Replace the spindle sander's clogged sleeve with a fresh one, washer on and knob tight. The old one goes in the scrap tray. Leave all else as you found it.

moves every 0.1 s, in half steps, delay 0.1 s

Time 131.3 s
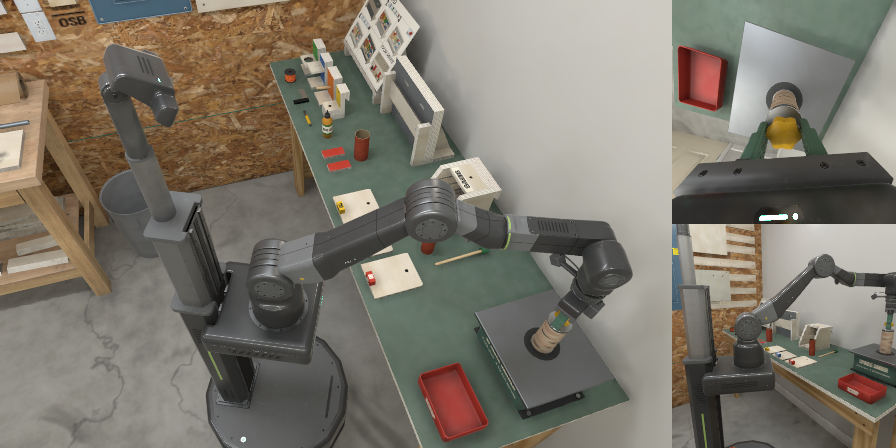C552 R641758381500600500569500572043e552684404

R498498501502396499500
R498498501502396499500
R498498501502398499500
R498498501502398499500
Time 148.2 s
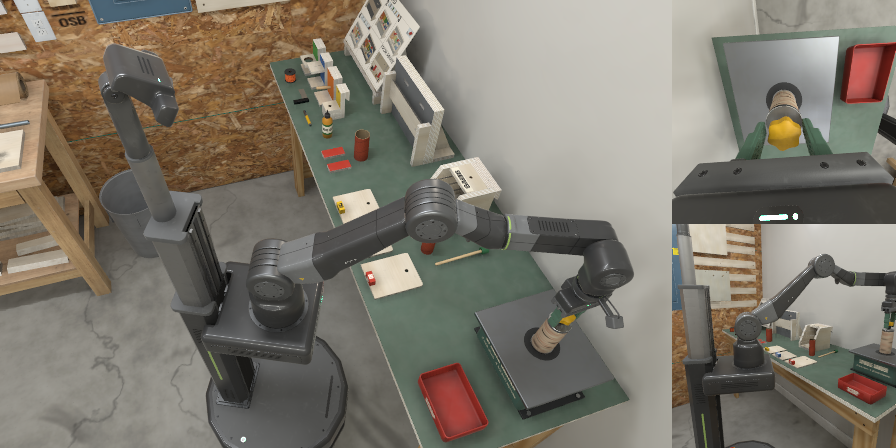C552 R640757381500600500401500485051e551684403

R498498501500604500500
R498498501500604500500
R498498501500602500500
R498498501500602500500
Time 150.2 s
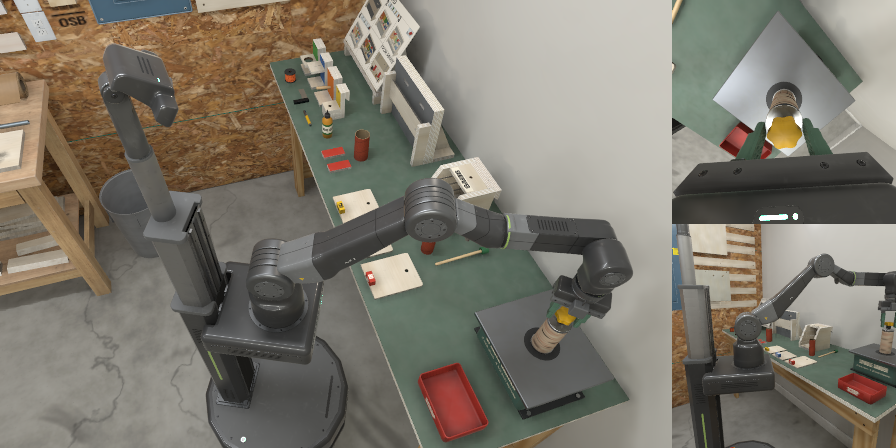C552 R641757381500600500587500451051e551684404

R496496499500522500500
hold
R498498501500500500487
hold
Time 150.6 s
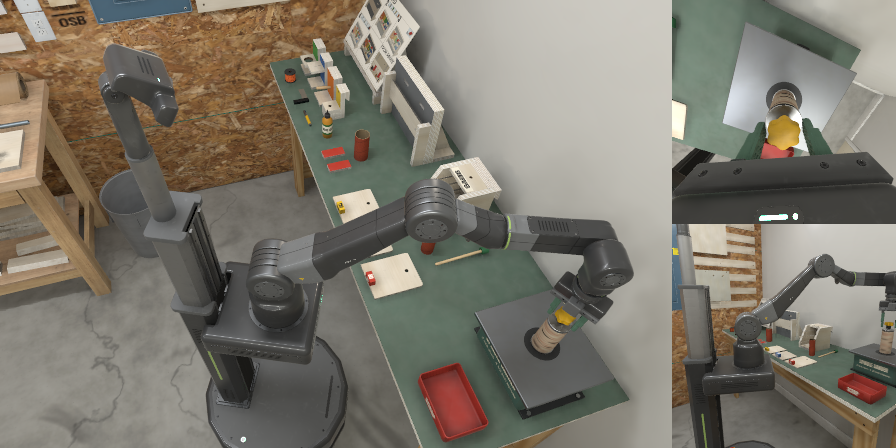C552 R641757381500600500571500429051e552684403

hold
hold
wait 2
R498498499499500498493
R498498499499500498504
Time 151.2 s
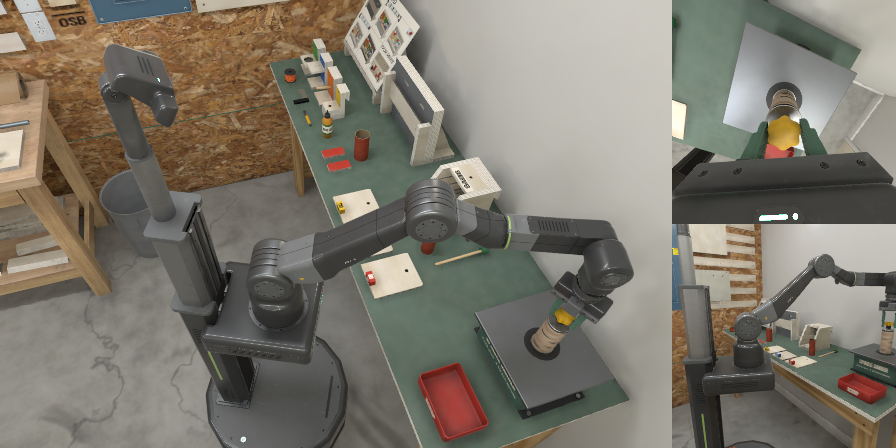C552 R641757381500600500571500429043e552685404

hold
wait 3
R498498499500456500500
R498498499500412500500
R498498499499398498500
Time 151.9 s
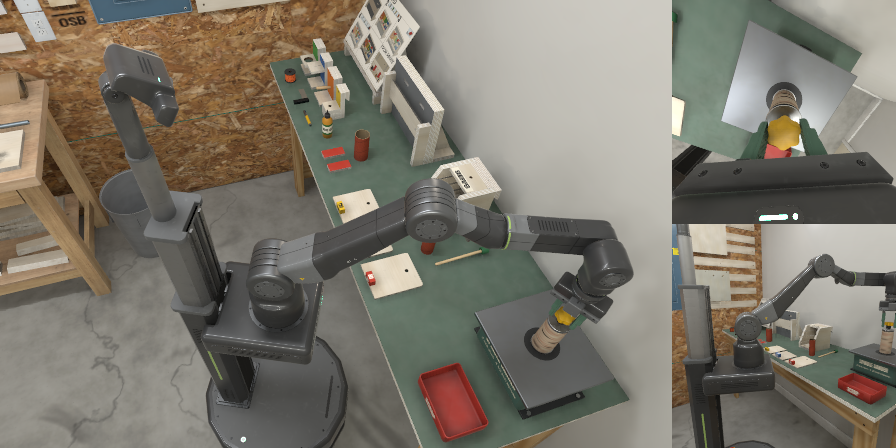C552 R641757381500600500579500439043e551684403

R498498501500398500500
R498498501500396500500
R498498499500396500500
R498498499500396500500
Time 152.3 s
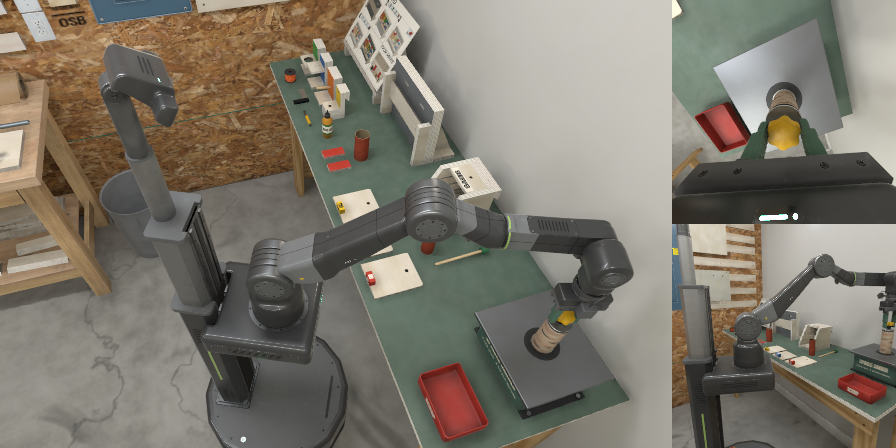C552 R641757381500600500599500512043e551684404

R498498499500396500500
R498498499500396500500
R498498499500398500500
R498498499500398500500
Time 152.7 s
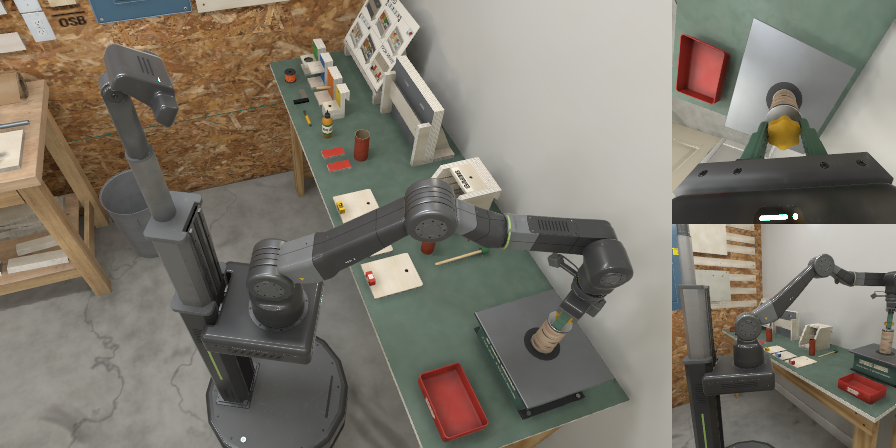C552 R641757381500600500554500584043e551684404

R498498499500396500500
R498498501500396500500
R498498501500396500500
R498498499500396500500
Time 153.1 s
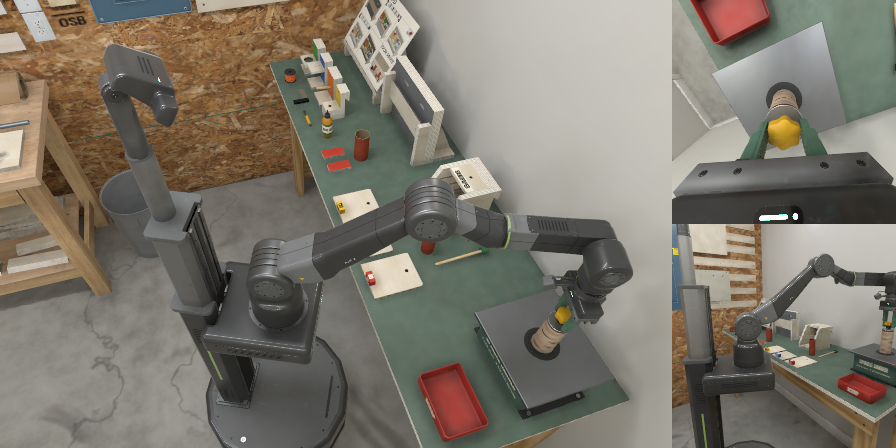C552 R641757381500600500489500599043e551684404

R498498499500396500500
R498498499500398500500
R498498499500398500500
R498496499500396500500
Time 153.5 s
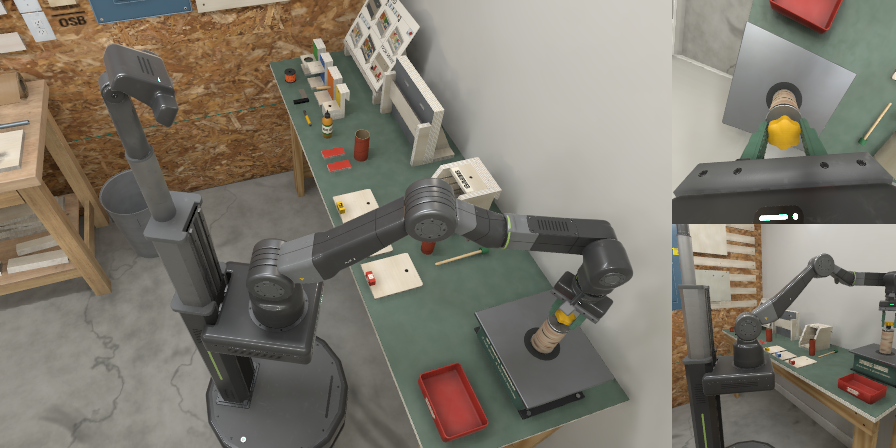C552 R641757381500600500422500563043e551684404

R498496499500396500500
R498494499500396500500
R498494499500396500500
R498492499500398500500
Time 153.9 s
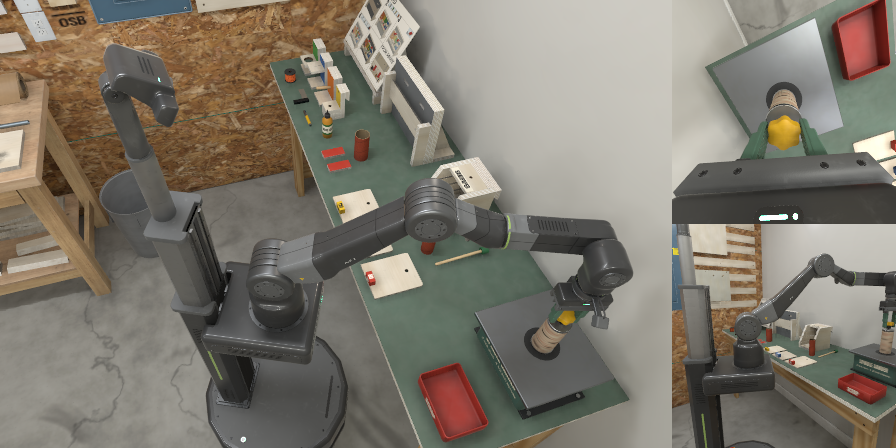C552 R641756381500600500401500490043e551684404

R498492499500398500500
R498490499500396500500
R498496501500404500500
R498498501500440500500
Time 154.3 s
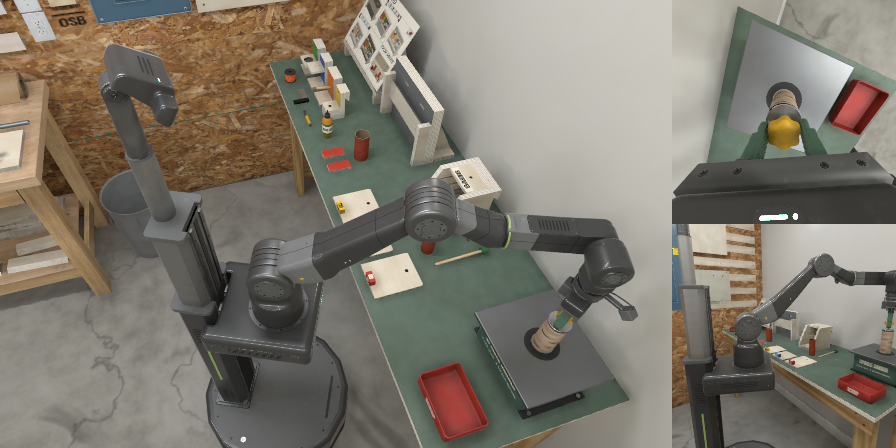C552 R641755381500600500443500418043e551684403

R498500501500478500500
hold
hold
R496486501
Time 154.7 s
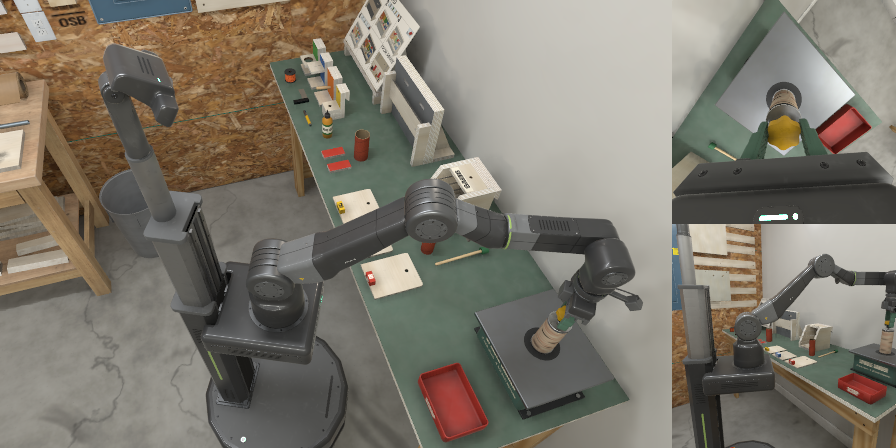C552 R641755381500600500459500409043e551684403

R496476501
R498472501
R498478499
R498488499
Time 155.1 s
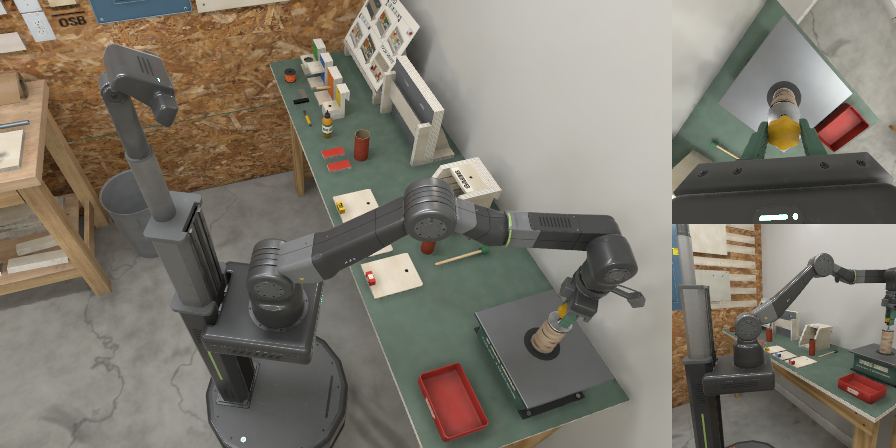C552 R641752381500600500459500409043e551684404

hold
hold
R489500478500506500500
R478502454500514500500
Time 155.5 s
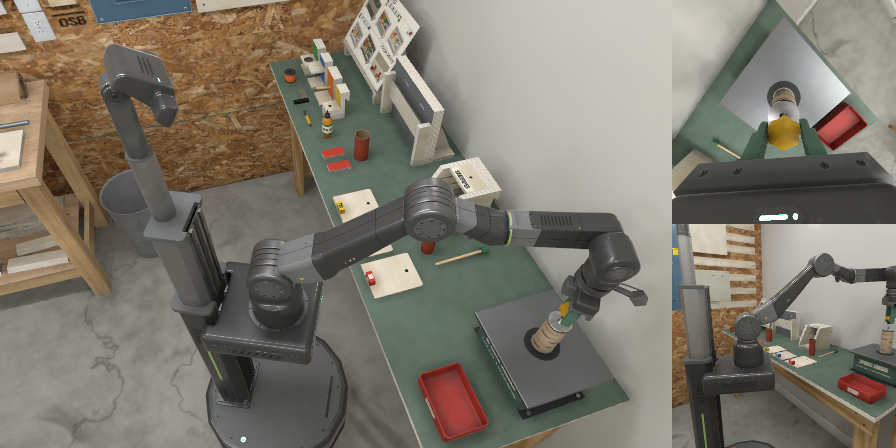C552 R641750381500600500459500409043e551684403

R468504428499522498500
R461508414499528498500
R460520410500532500500
R462538417500534500500
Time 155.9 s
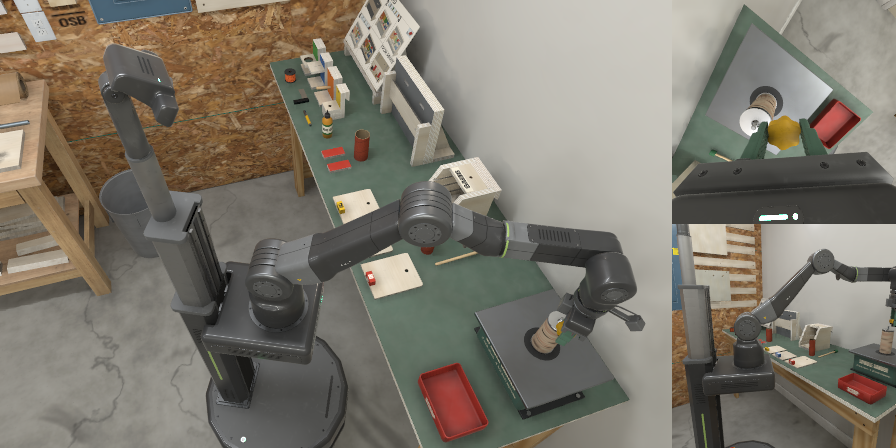C552 R633752364500600500443501418043e547680394

R473564439498536501500
R483586463498536501500
R492600486500532500500
R495602497500530500500
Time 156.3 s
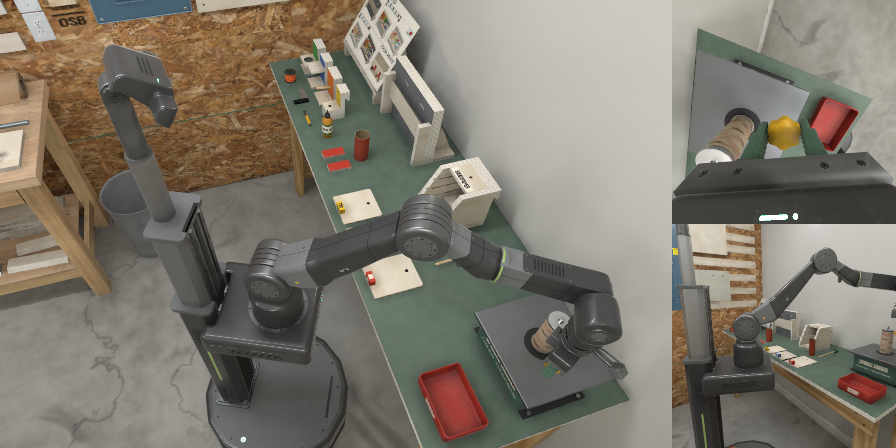C552 R629765353500600500425500434043e547682390

R498590501500526500500
R499572502499520498500
R498548501499512498500
R496528501500506500515
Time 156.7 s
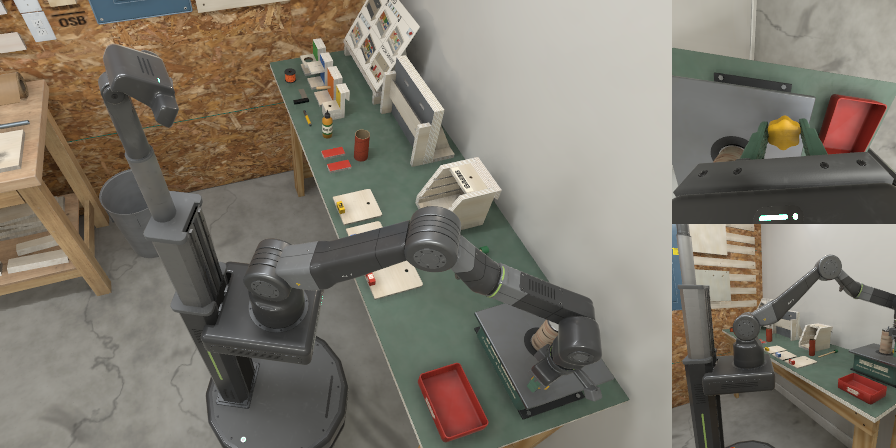C552 R629785353500600500414500449043e552688388

R498512501
hold
R498500501
hold
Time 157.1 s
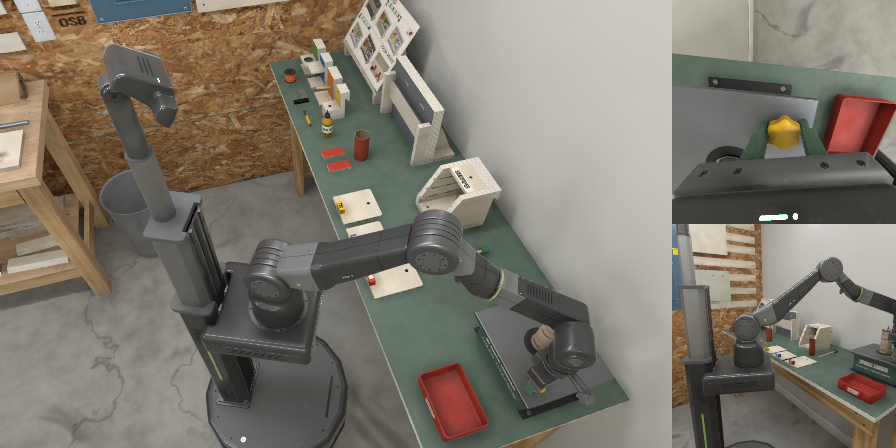C552 R629789353500600500412500452043e553690388

hold
hold
hold
R499474502500508500518
R499450502500518500500
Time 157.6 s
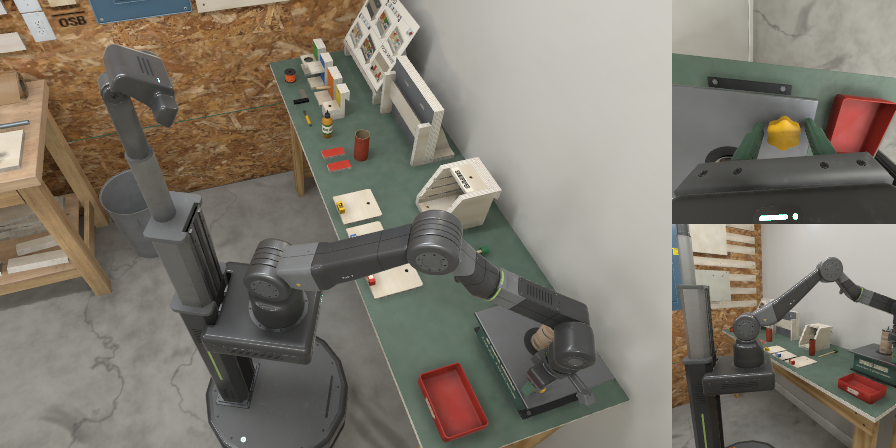C552 R629789353500600500412500452068e553690388

R498424501499528498500
R498408501500534500500
R499400502500536500500
R500402506500536500500
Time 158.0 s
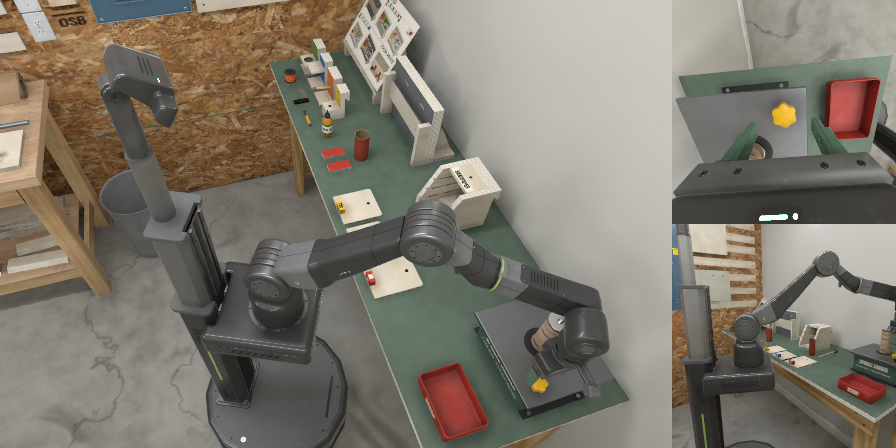C552 R629769353500600500403501476076e548682389

R506414519500536500500
R512430534500538500500
R521454554501538502500
R526470572501536502500
